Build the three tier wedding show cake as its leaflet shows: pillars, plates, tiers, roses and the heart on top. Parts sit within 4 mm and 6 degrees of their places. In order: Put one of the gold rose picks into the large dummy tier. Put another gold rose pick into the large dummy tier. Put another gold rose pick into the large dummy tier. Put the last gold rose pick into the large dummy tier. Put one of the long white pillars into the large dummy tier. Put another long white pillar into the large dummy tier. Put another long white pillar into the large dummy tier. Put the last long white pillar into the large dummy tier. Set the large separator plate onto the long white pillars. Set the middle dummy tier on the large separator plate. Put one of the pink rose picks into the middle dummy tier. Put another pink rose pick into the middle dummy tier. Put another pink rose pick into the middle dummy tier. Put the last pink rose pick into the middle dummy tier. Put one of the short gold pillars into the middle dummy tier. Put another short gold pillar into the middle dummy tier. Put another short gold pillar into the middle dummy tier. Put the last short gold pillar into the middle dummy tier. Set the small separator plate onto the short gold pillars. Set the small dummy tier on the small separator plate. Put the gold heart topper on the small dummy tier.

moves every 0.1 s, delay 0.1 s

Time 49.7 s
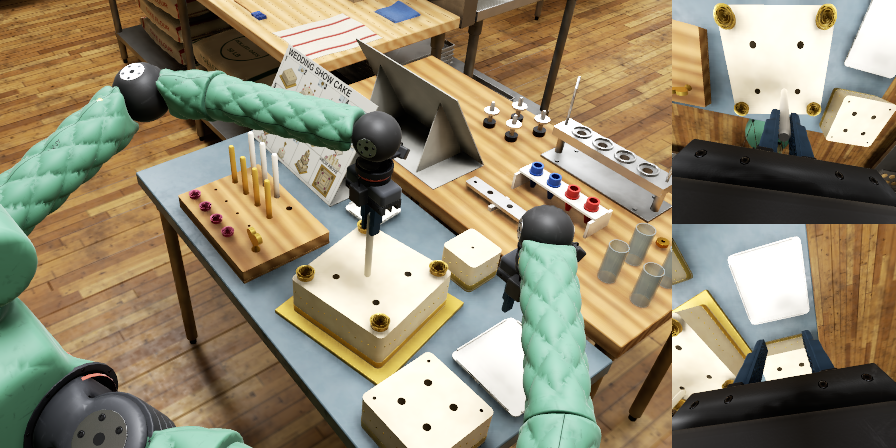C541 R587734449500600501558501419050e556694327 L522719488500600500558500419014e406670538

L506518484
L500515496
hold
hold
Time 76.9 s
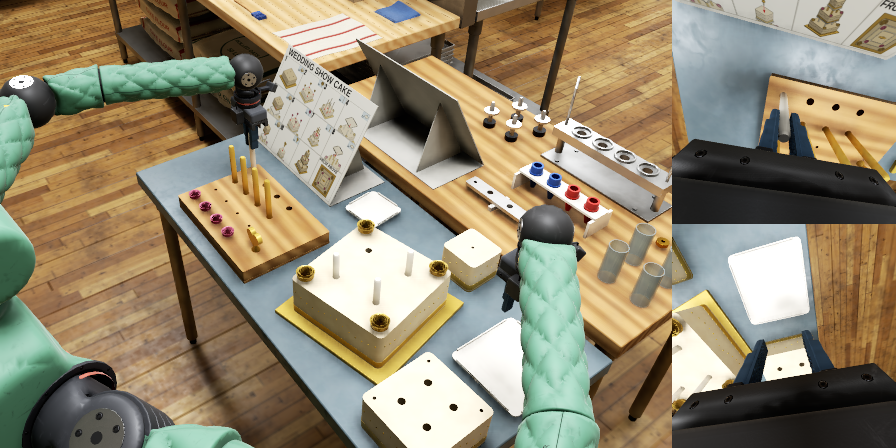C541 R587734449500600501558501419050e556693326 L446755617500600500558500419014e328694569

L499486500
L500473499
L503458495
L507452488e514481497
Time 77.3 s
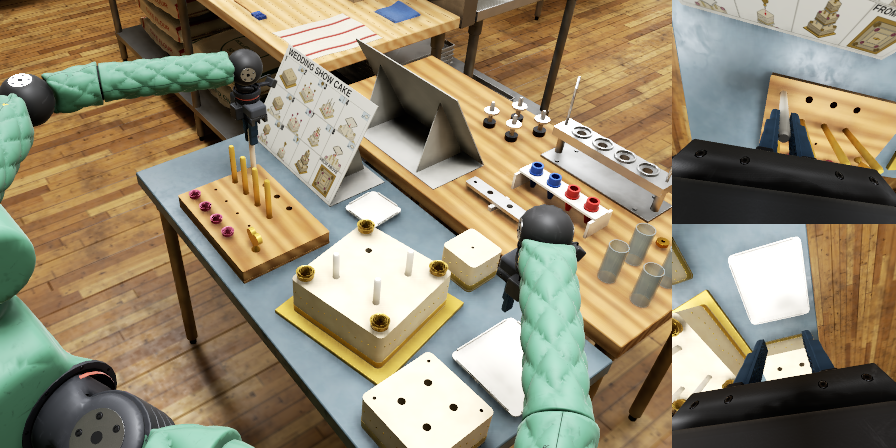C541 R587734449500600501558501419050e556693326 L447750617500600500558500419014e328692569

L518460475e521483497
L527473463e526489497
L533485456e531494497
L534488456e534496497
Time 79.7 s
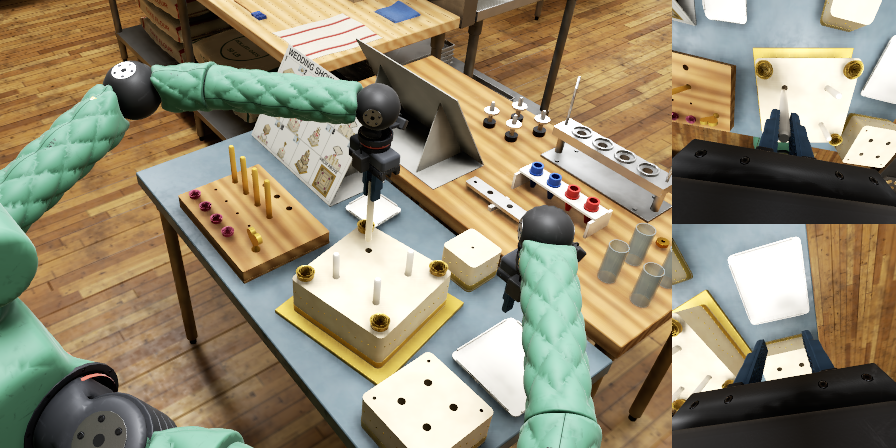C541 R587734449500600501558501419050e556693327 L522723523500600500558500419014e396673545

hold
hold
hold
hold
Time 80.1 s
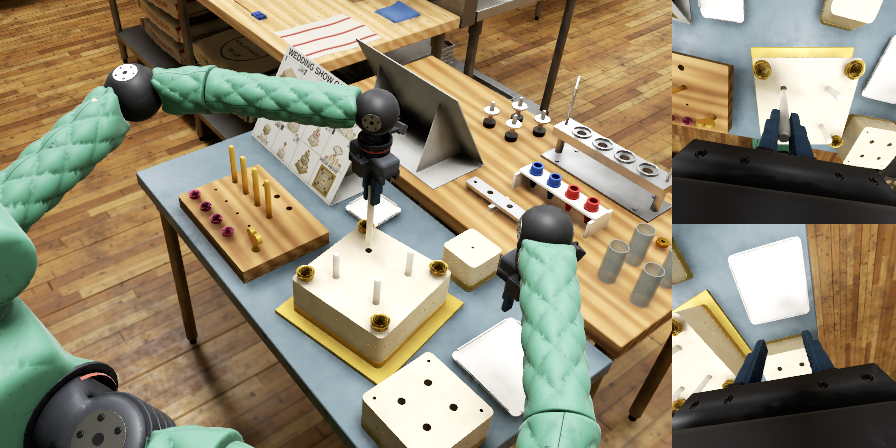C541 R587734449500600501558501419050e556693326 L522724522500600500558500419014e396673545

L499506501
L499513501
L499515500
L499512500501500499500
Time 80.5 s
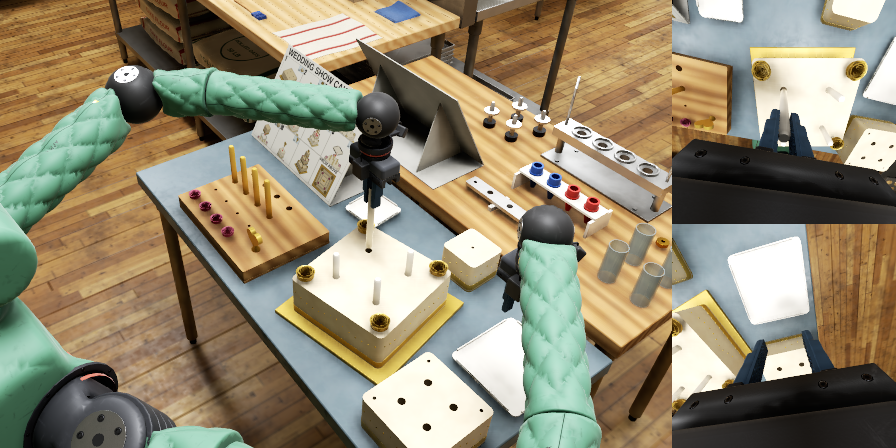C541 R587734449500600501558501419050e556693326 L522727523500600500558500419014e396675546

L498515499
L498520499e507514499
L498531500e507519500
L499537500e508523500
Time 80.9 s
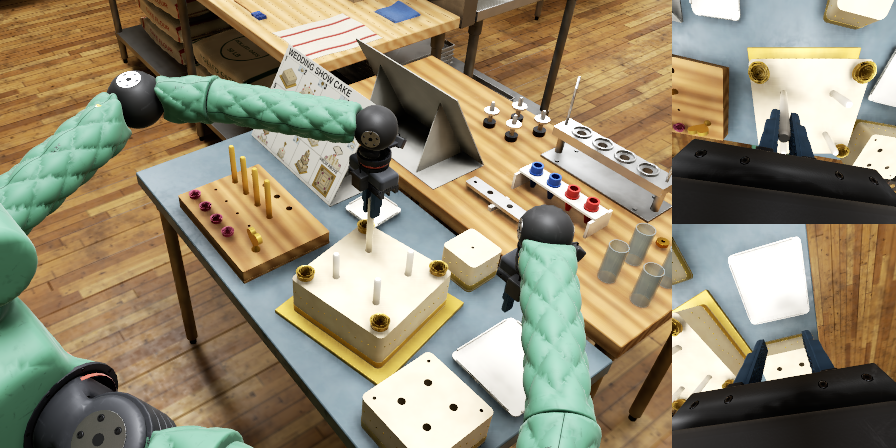C541 R587734449500600501558501419050e556693326 L522734523501600501558500419014e396679547

L499538500e509527500
L499534500e509524499
L498525500e509518498
L498516499
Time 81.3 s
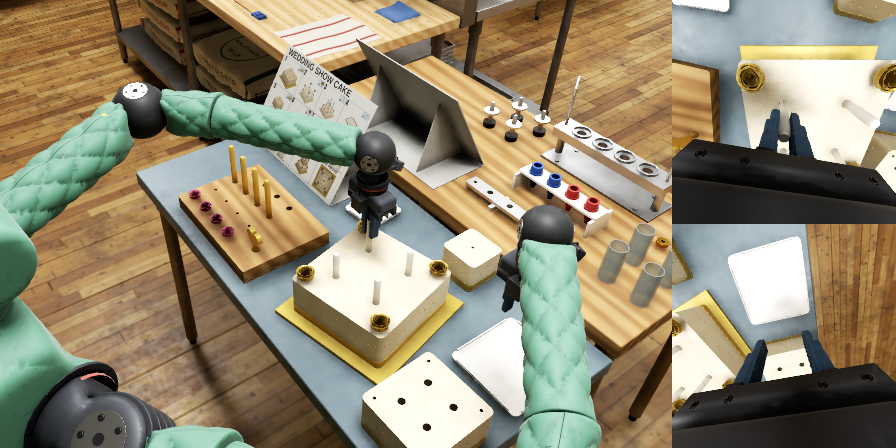C541 R587734449500600501558501419050e556693326 L522750523501600501558500419014e397686548

L498506499
hold
L499499500
hold
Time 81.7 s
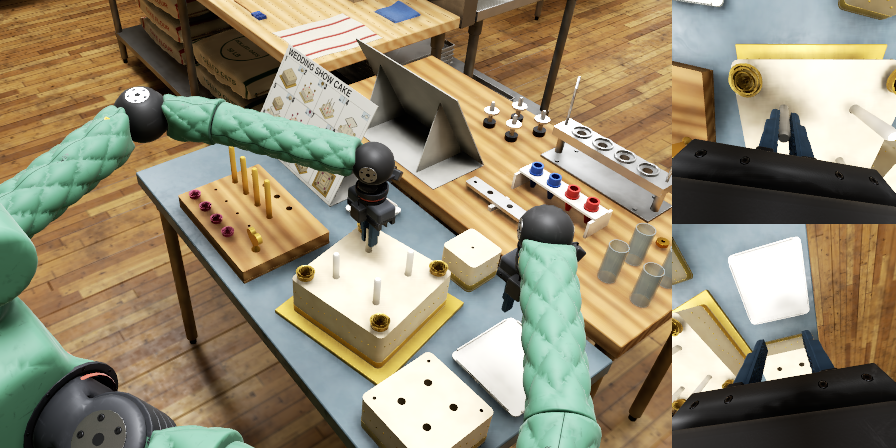C541 R587734449500600501558501419050e556693326 L522754523501600501558500419014e397688548

L499499500500500500522
hold
hold
hold
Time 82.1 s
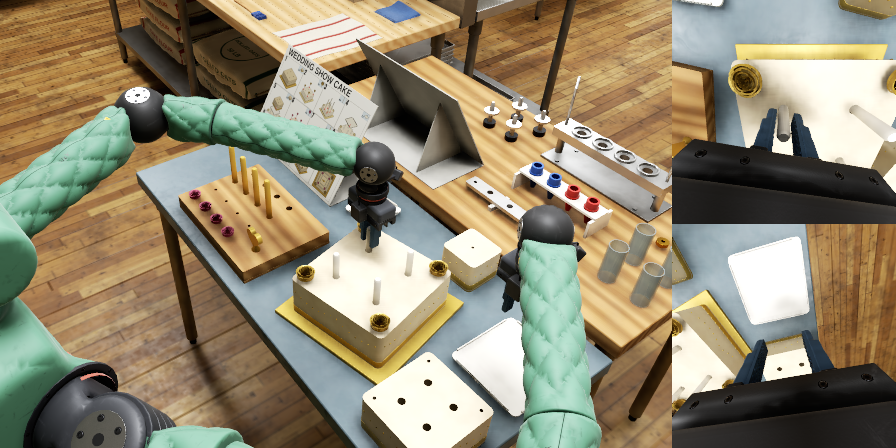C541 R587734449500600501558501419050e556693326 L522755523501600501558500419033e397688548

L498496499
L498489499
L499479500
L499468500
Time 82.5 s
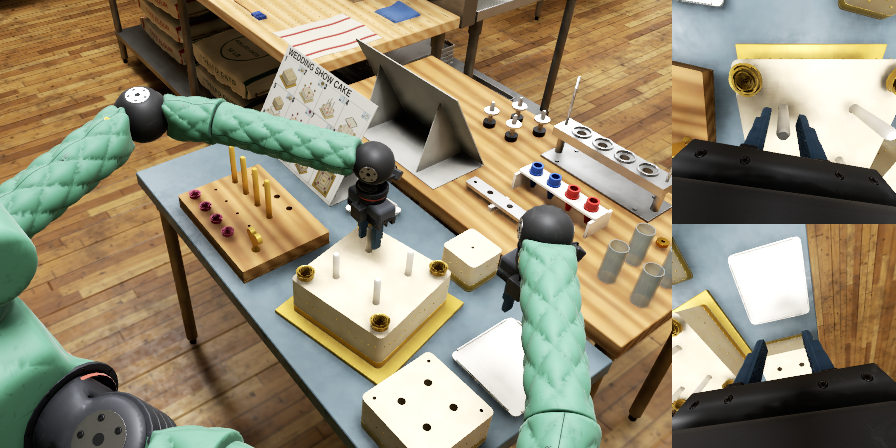C541 R587734449500600501558501419050e556693326 L522753523501600501558500419036e397688548

L499463500e505488494
L498467499e505488494
L498475500e507492494
L498486500e508499495
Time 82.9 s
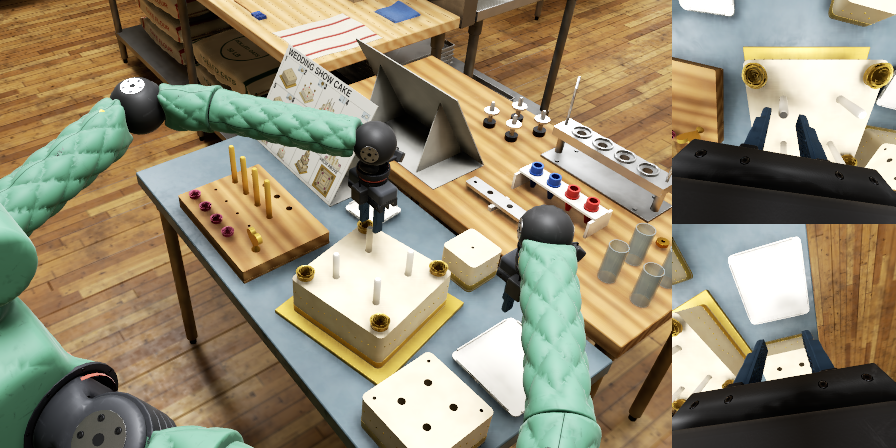C541 R587734449500600501558501419050e556693326 L522741523501600501558500419036e396682547

Le508504496
hold
hold
L499498499 B500500499
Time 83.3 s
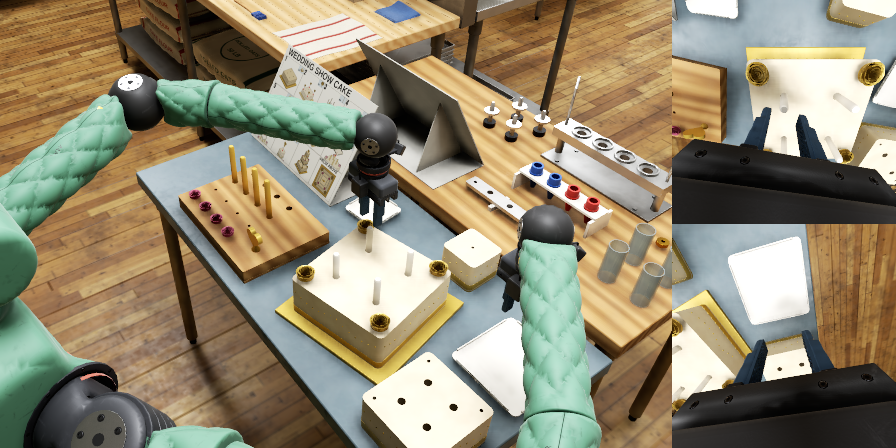C541 R587734449500600501558501419050e556693326 L522738523501600501558500419036e396680547

B504499492
B510498480
B516497466
B522496453
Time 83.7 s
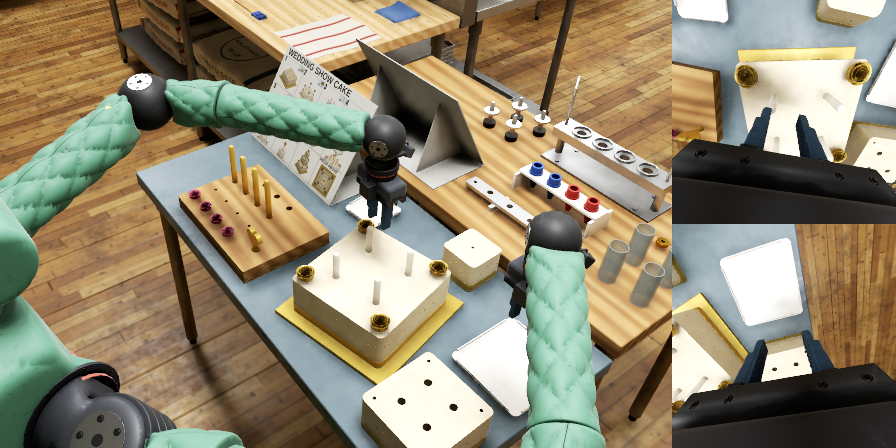C541 R591734443500600501555500417050e556693323 L528737519501600501555500416036e402680547

B527494444
B530493439
B530493437
B528493440
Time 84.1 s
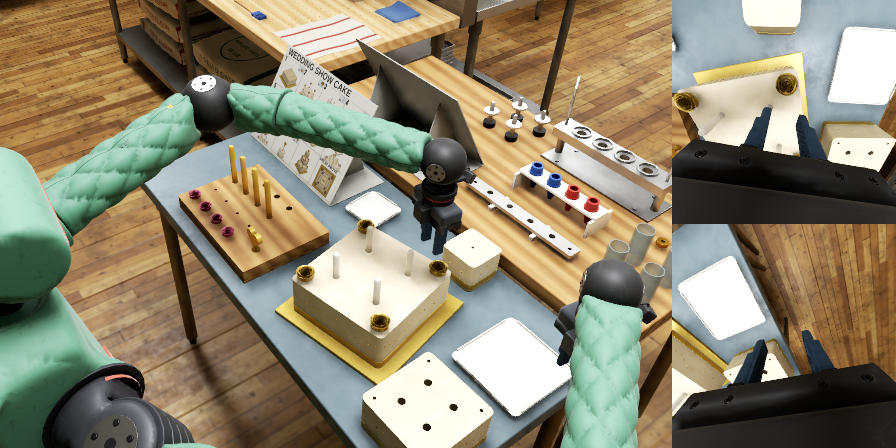C541 R608735410500600501539501408050e550693296 L560738496501600501539500408036e443680547

B524494447
B520496457
B514497471
B507498485
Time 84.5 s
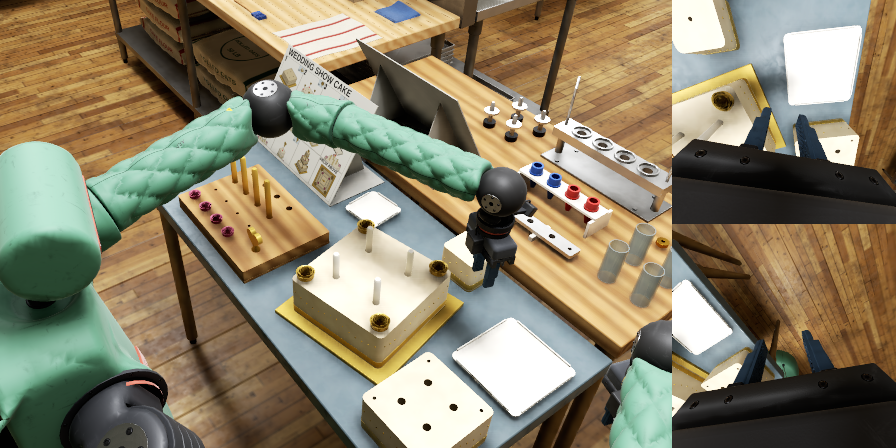C541 R614734387500600501528501404050e545693282 L577738478501600501528501404036e464680543

hold
hold
hold
hold
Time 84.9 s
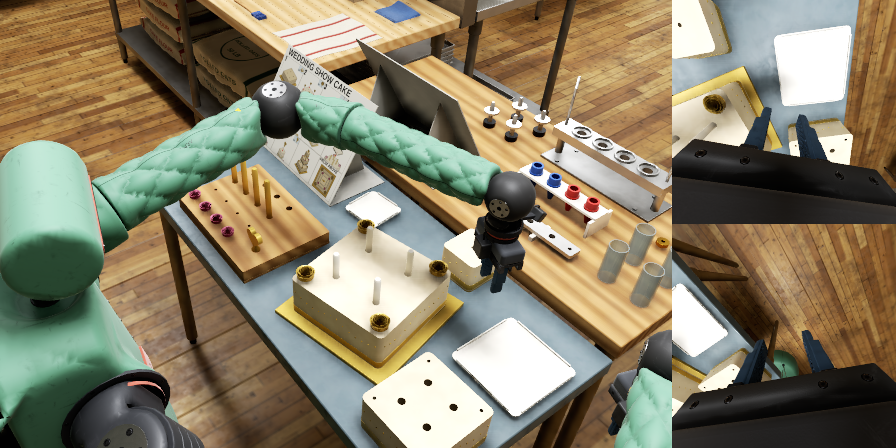C541 R615734384501600501527501404050e544693279 L579737475501600501526500404036e470680542

hold
hold
hold
hold
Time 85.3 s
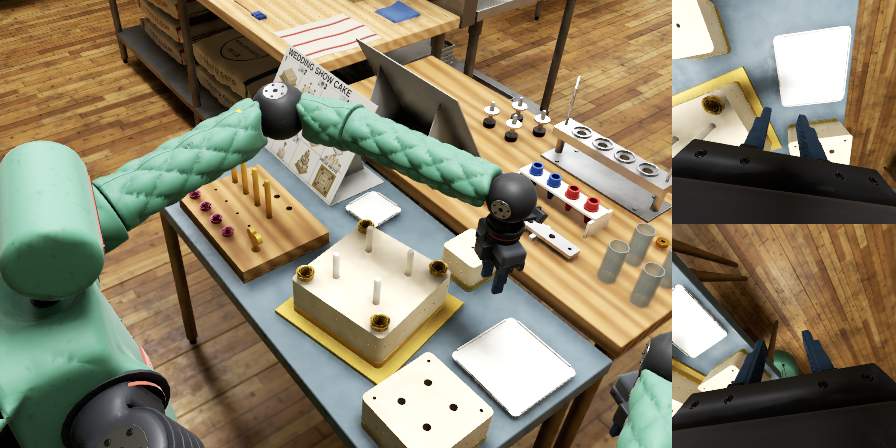C541 R615734384500600501527501404050e544693279 L579738475501600501526500404036e470680541

hold
hold
R498505510500498500497 L501511503500496500496
R497512521500497500492 L503524506500491500488
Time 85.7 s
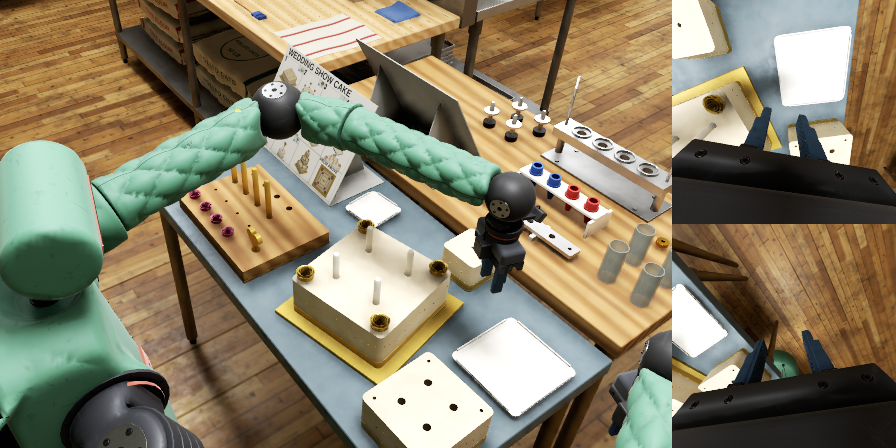C541 R615734384500600501527501404050e544693279 L579738476501600501527500404036e470680542

R496520534500495500500 L505539510499486500500
R496525542500493500495 L506547512499482500492e510528495
R495527546500492500500 L505549511500481501500e509529494
R494528547500492500494 L503547507500483501500e510527492
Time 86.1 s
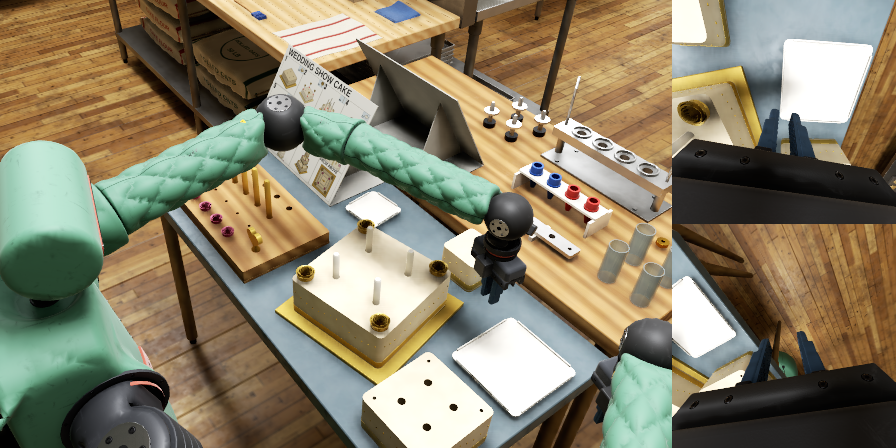C541 R614744399500600501535501406037e549693287 L582755480500600500547500412016e471688542

R494527546500492499500 L502548505500489500500e509531493
R494528547500492499495 L502549504e508533493
R495527547500493500500 L500542502e507530493
R495528548500492500494 L499531501e506523493
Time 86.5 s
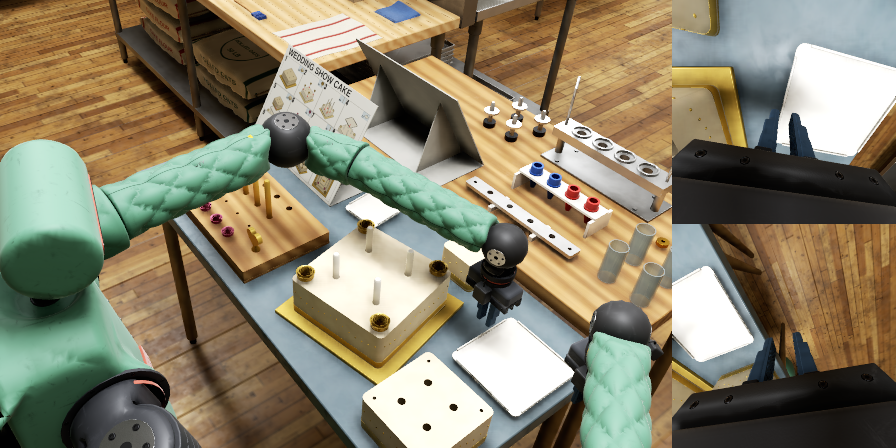C541 R612758420500600500546500411026e559692305 L584777482500600500558500419016e473700541

R495528547500492500500 L499515501
R494528546501492499497e518507547 L499503500
R495531539501493499500e515510542
R496533531500494500500e513513539
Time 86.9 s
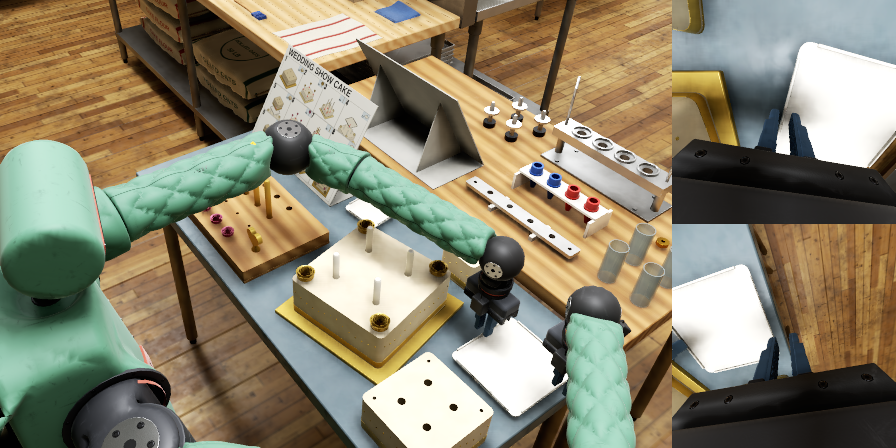C541 R611769437500600500555500416017e564694318 L584782482500600500558500418016e473702541

R498532519500497500500
R498525510
R499513502
hold
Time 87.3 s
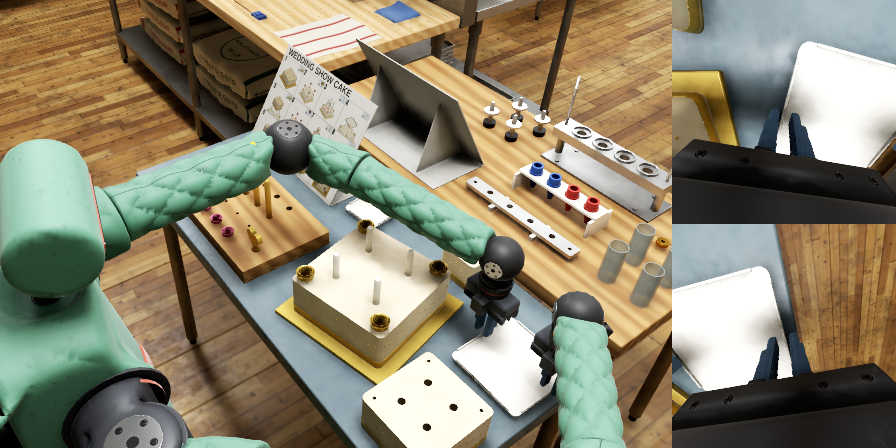C541 R610781444500600500558500418017e568698327 L584782482500600500558500418016e473702541

hold
hold
hold
hold
R499498499
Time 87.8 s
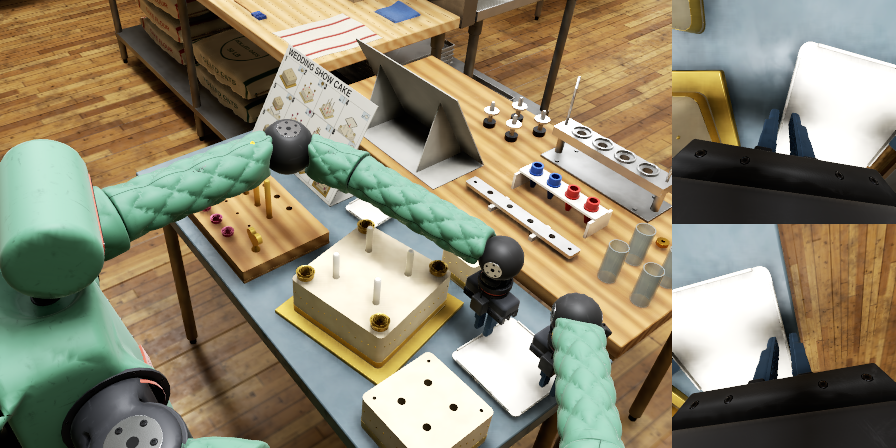C541 R610782444500600500558500418017e568698327 L584781482500600500558500418016e473702541

L499498499
R498498499
hold
L499499501
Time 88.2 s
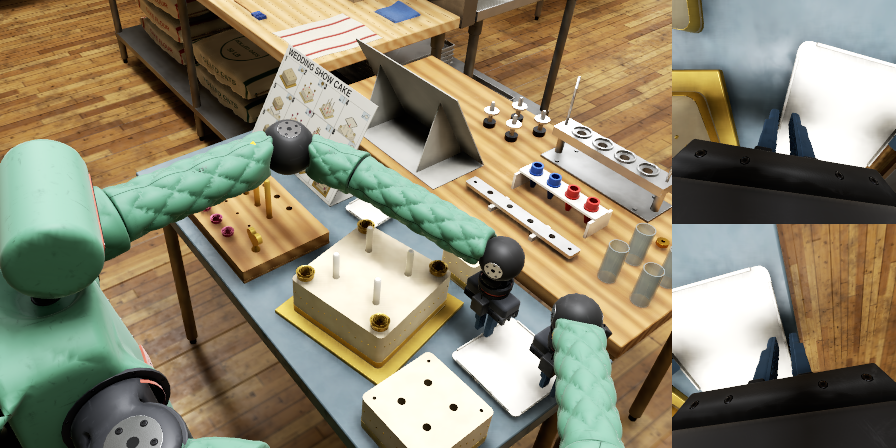C541 R610781444500600500558500418017e568698327 L584781482500600500558500418016e473702541

hold
R499501501 L499501501
R500505501 L499505501
R500508501 L498509501
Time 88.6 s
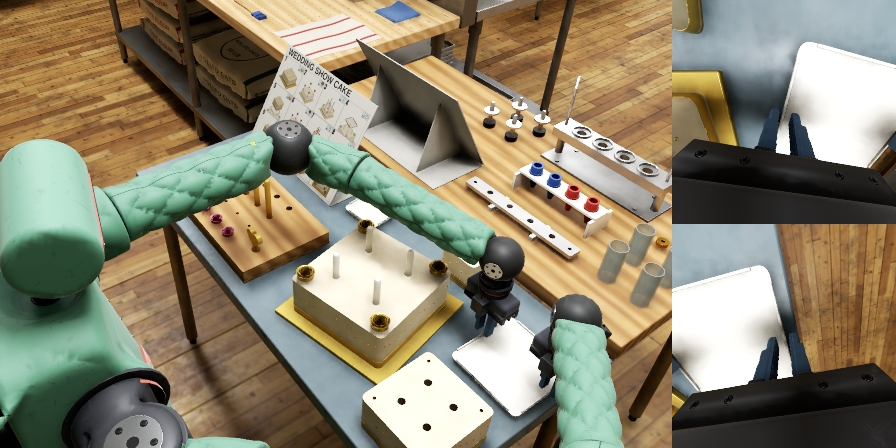C541 R610783444500600500558500418017e568699327 L584783482500600500558500418016e474703541

R499508501 L498509500
R498505501 L499506500
R498501500
hold
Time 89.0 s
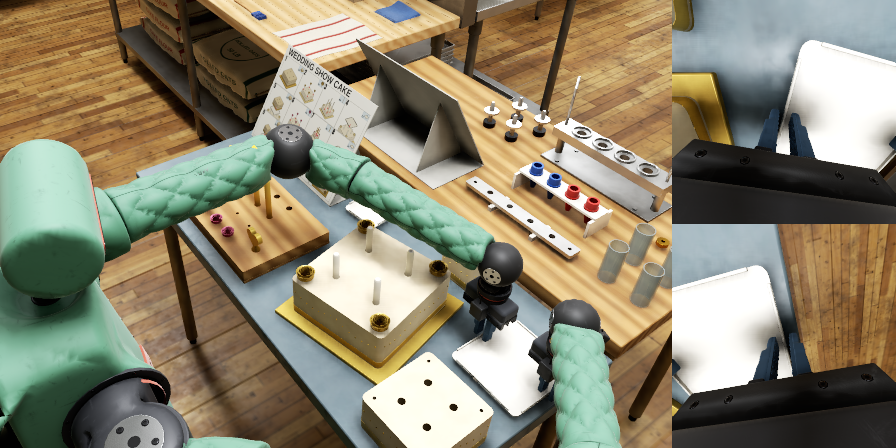C541 R610786444500600500558500418017e568700328 L584786482500600500558500418016e474705541

R499498500500500500484 L498499500500500500484
hold
hold
hold
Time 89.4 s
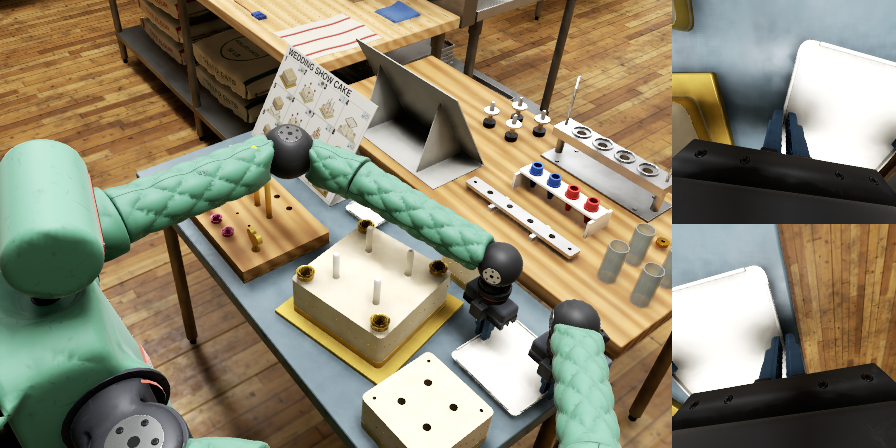C541 R610786444500600500558500418003e568700328 L584786482500600500558500418003e474705541

hold
hold
R499486500 L499487501
R499471500 L499472501
R498454500e500485503 L498455501e502483496
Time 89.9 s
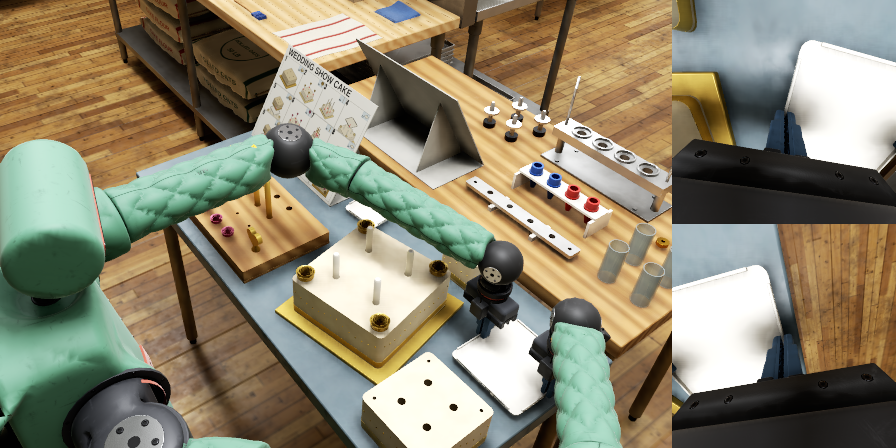C541 R611783444500600500558500418003e568700328 L584783482500600500558500418003e474705541

R496445500e499481503 L496446501e501477497
R492441503e499482504 L492441503e498475500
R487443506e500484507 L487443506e492475505
R479448512500499500500e501484511 L477447512500499500500
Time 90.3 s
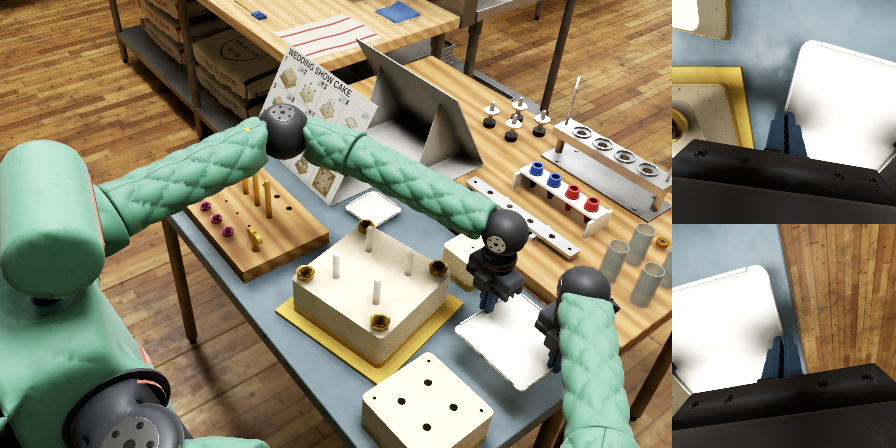C541 R609762445500600500558500418003e567692326 L582762483500600500558500418003e471694543

R472455518500498500500e502486515 L469454516499498500500
R465463522500496500500e503488519 L460463519499496500500
R461471525500495500500e503489521 L454471520500495501500
R458476526500495500500 L451477522500495501500
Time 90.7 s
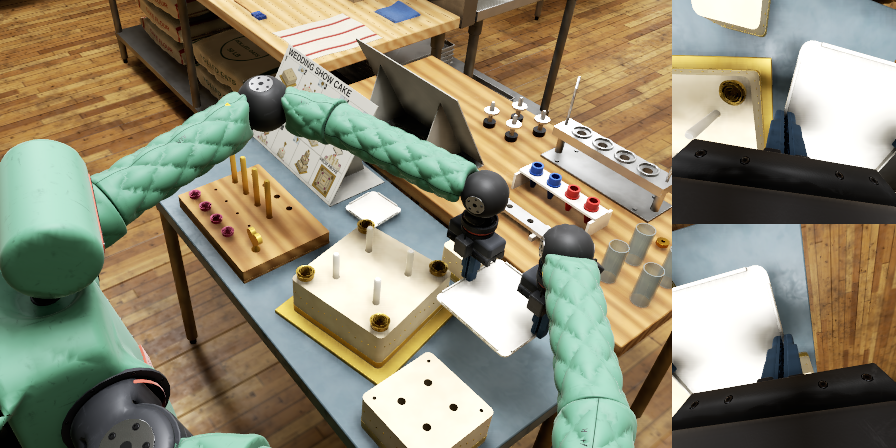C541 R595744454501600500561500421003e566683330 L567744490501600500562500421003e457681555

R456479527500495500500 L450480523500495501500
R455481527500495500500 L449482523500496501500
R455482527500495500500e504491529 L449482523500496501500e462494527
R455483527500495501500e503489531 L449482523499496501500e460493525
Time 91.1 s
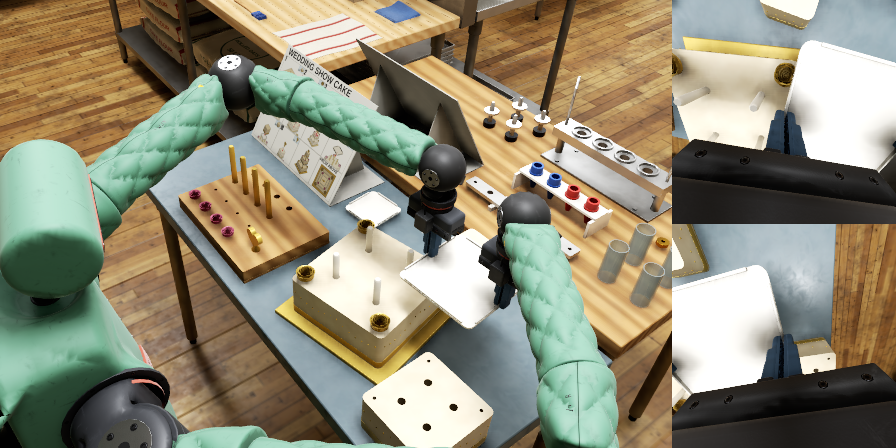C541 R580737463501600500566500424003e567680336 L549737498501600500566500425003e445678565

R454482528500495500500e502489533 L449481524500495501500e458494525
R455483528500496500500e502491534 L449483523500495501500e459498523
R454482528500496500500e501490535 L449482524500496501500e457497522
R455483528500495500500e500491536 L450483523500496501500e456498521
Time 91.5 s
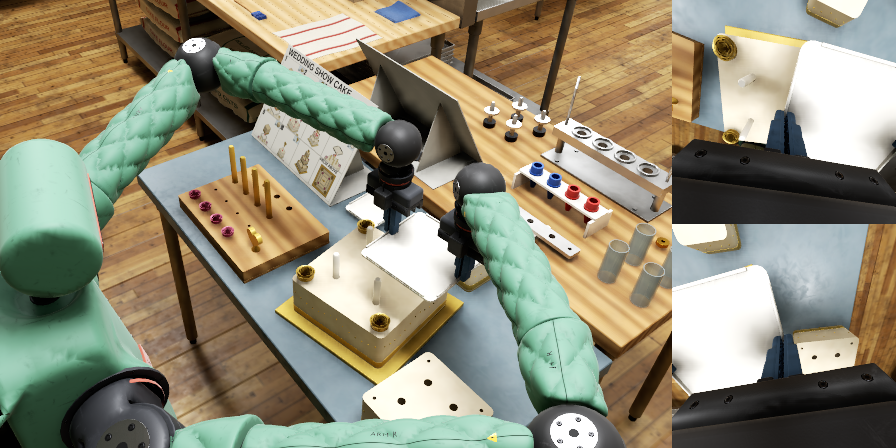C541 R559730476500600500570500429003e567673350 L527729509501600500571500429003e421673578

R457486527500495500500e500493537 L451487522500495500500e456501518
R459499525500495500500e501498536 L455500520500495501500e459507517
R465515521e502506532 L461515518e466514515
R477525514500498501500e503512524 L475524512500498501500e480517511
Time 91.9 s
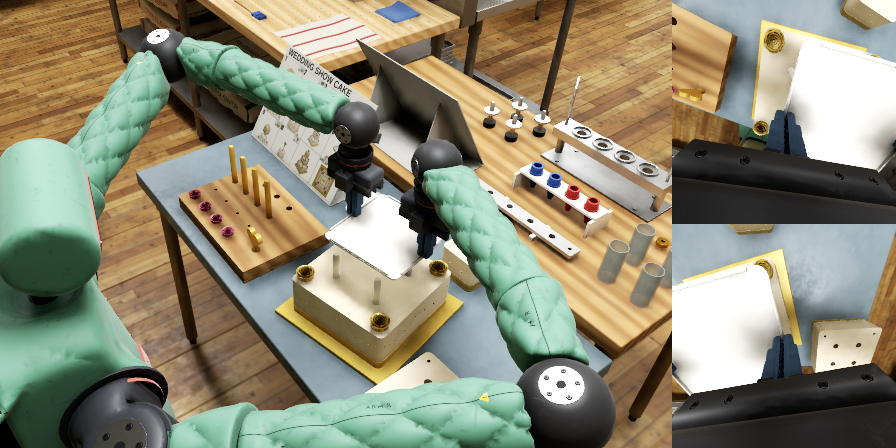C541 R543729486501600500574499433003e567670362 L508729517501600500575500433003e402674585

R490525506 L489524505e494516506
R498515499 L498514499e503511502
L500505497e505506500
hold
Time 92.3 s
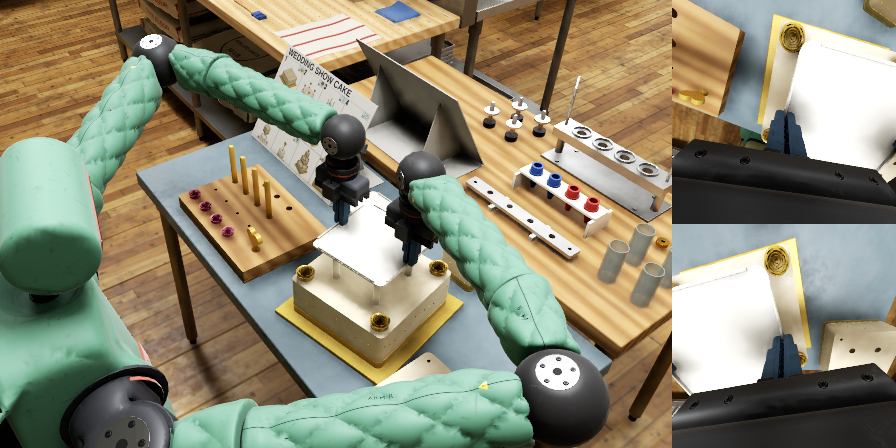C541 R540736488500600500575500434003e568673365 L506736519500600500575500434003e400677587

hold
L499498500
hold
hold
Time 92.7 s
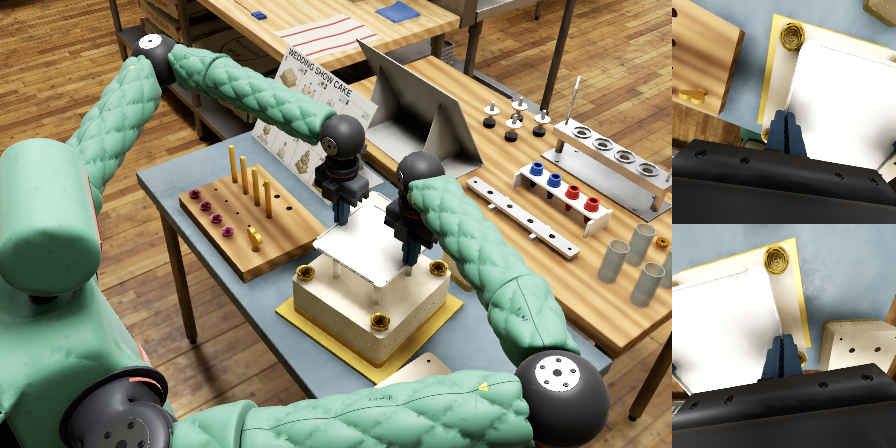C541 R540736488500600500575500434003e568673365 L506736518500600500575500434003e400677587

R500499499 L500499499
hold
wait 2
R500505499 L499504499500499500500
R500510499500499500500 L499510499
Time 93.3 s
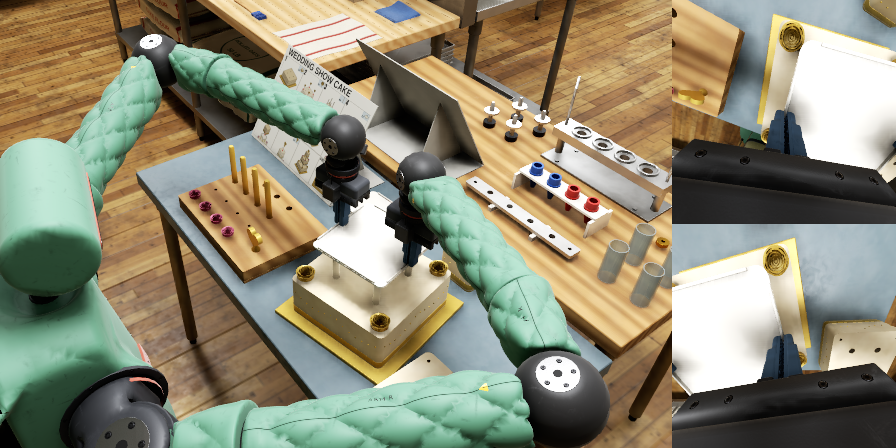C541 R540736488500600500575500434003e568673365 L506736518500600500575500434003e400677587

R500512499 L499512499
R499508499 L499508500
R499506499 L498506499
R499505499 L498505499
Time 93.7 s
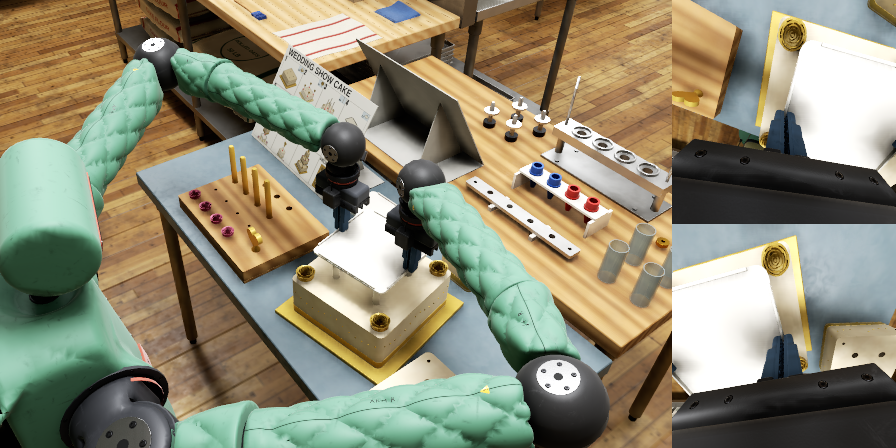C541 R541741488499600500575500434003e568675365 L506741518500600500575500434003e400680587

R499503499 L499503499
hold
hold
hold
hold
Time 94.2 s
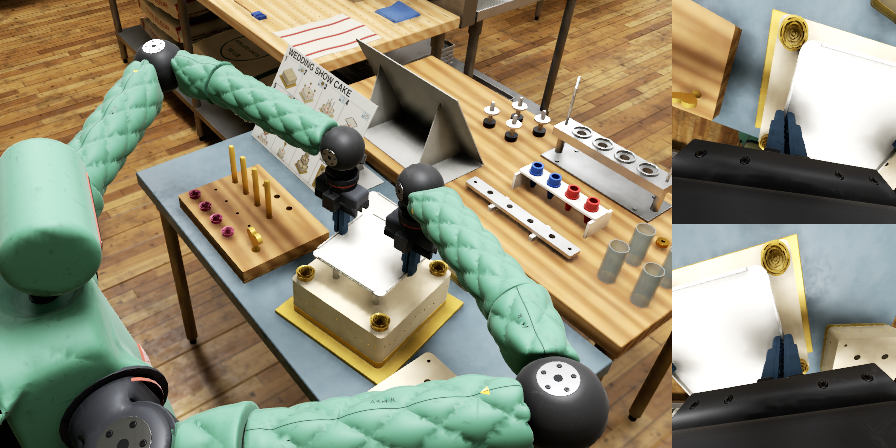C541 R540743488500600500575500434003e569676365 L506743518500600500575500434003e400681587

R499499499500500500513 L499500499500500500513
hold
hold
L500499499
R500493499 L500493499
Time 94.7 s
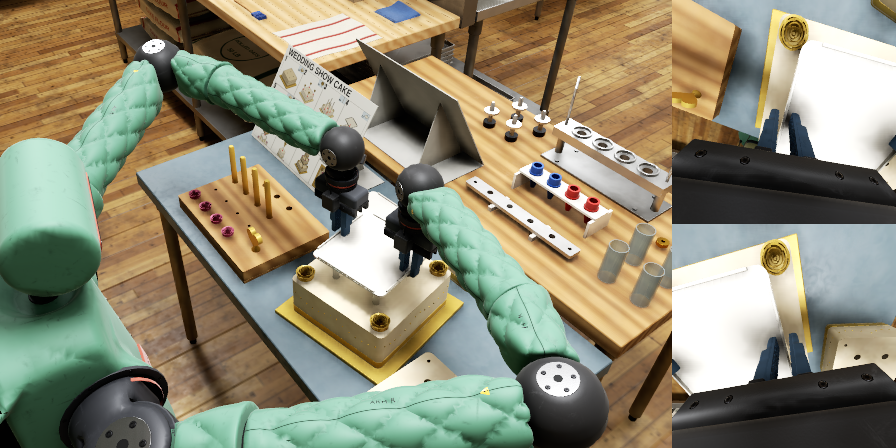C541 R540743488500600500575500434016e569676365 L506743518500600500575500434016e400681588

R500481497 L500482498
R502476487 L502473490e509488495
R506480470500502499500e499495473 L506470476500501500500e520484490
R510491455500503500496e499501459 L512477461500503500496e533487486
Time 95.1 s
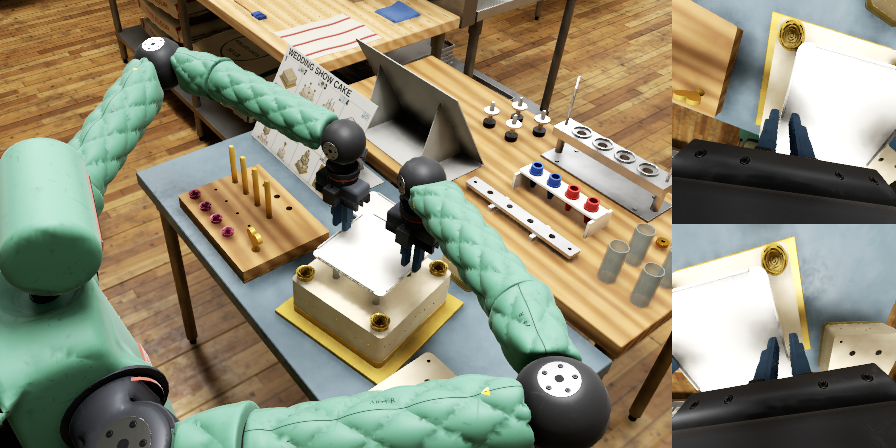C541 R541737486500600500575500434016e568674363 L506737517500600500575500434016e401678587

R513503448500504500500e499509452 L515491452500504500500e542494484
R514510446500504500494e498514449 L517502448500504500497e547499482
R513513448500503500500e496516450 L517508449500504500500e547501480
R512513448500503500500e494517449 L516508449500504500500e548502477
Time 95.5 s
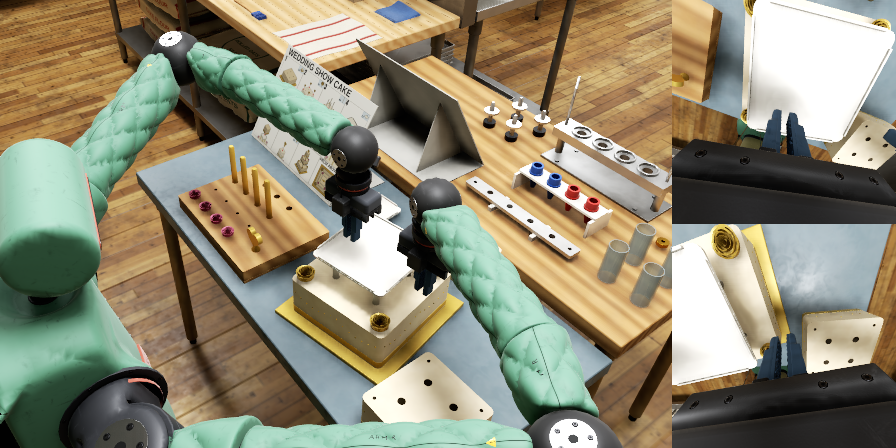C541 R546737467500600500572500431010e567676342 L512732499500600500572500431009e415673580

R512512448500504500500e491517450 L515507449500504500500e547503476
R512511447499504500500e489517449 L515507448500504499500e547505475
R512512447499503500500e487518450 L515508448499504499500e546505472
R512512448499503500497e484518451 L515508449499505500491e545505471
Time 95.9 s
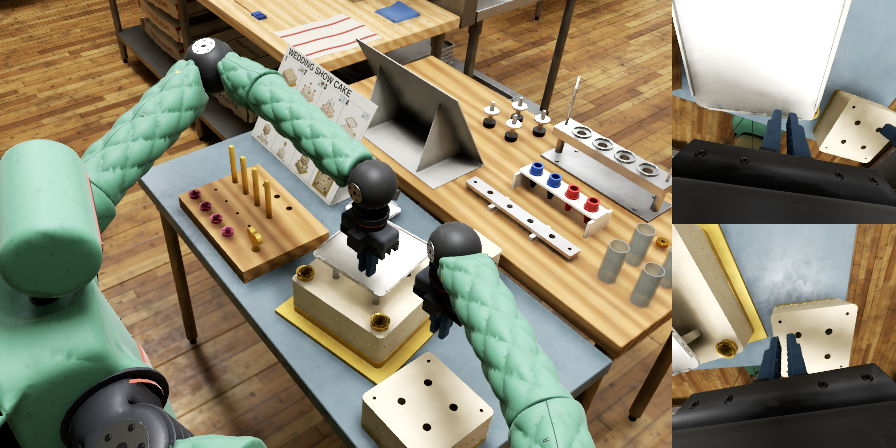C541 R552743445500600500568500427010e563682319 L519736478500600501568500427009e434672571

R512513448500504500500e481519450 L516510449500505500500e545507469
R512512448500504500490e479519451 L515516452500505500500e543511468
R512512448500504500500e477519453 L513525456500504499500e539515470
R511515451499503500500 L510535465
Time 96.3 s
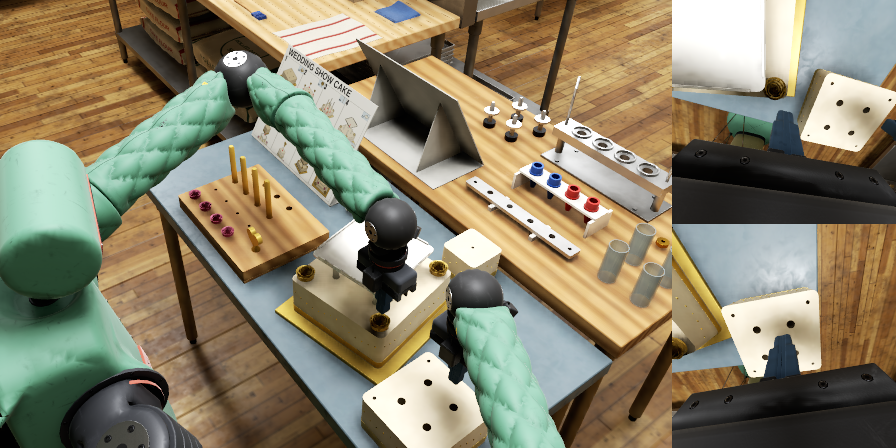C541 R557749423500600501565501424000e555689297 L526741457500600500563501422000e452673558

R510521456499503499500 L506541476499501499500
R507525468 L503540487
R503525482500501500500 L501533495
R500518494 L500520498500500500500
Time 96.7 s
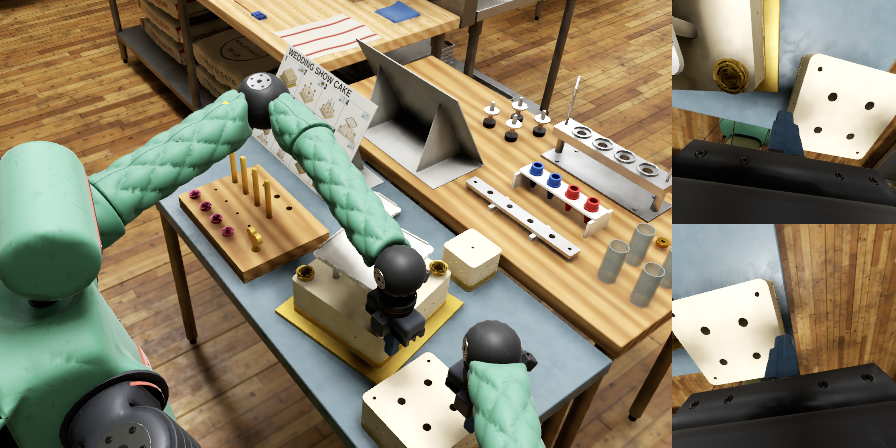C541 R562758405500600500562500421000e545697281 L530757446500600500561500421000e462682551

R499509498 L499508500
Le503501497
L498499500
hold
